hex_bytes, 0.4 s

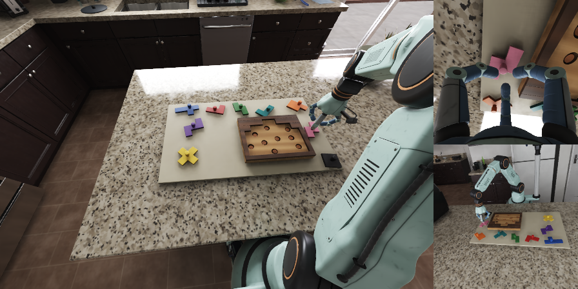R 428 494 424, 0 100 0, -97 0 23, 28, tips 0 -22 133, 19 11 133, -19 11 132. Base. Camera 555, 0 84 54, 100 0 0

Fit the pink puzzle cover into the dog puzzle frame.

7E37E2866800800800CDA800800800800800800800800800800800800
